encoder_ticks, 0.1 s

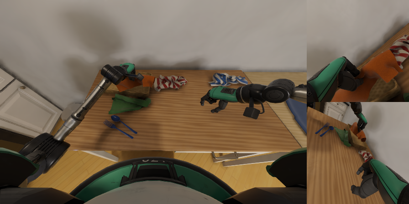R joints 24 101 -43 133 90 -29 -11, 352 -256 973, 3 2 -100, 71 71 3, 22, tips 15 21 124, 15 73 126, 6 43 74, -10 40 66, -21 39 59. L joints 26 28 -32 109 9 -63 32, 564 117 967, 32 -4 -95, -93 15 -32, 2, tips 17 -35 125, 20 -53 126, 4 -51 126, -12 -47 121, -28 -49 110. Torso joints 330. Base. Head 0 52. Camera 95 0 1376, 58 0 -82, 0 -100 0
2318,3197,1561,3567,3075,1720,1918,22,15,21,124,15,73,126,6,43,74,-10,40,66,-21,39,59,2347,2362,1684,3286,2153,1330,2415,2,17,-35,125,20,-53,126,4,-51,126,-12,-47,121,-28,-49,110,330,0,0,2048,2047,2639

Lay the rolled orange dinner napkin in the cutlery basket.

2318,3197,1561,3567,3075,1720,1918,23,15,20,125,15,72,126,6,43,74,-10,40,66,-22,39,60,2369,2381,1700,3228,2200,1401,2380,0,17,-58,116,19,-37,120,4,-43,122,-13,-46,120,-28,-49,110,329,0,0,2048,2048,2638
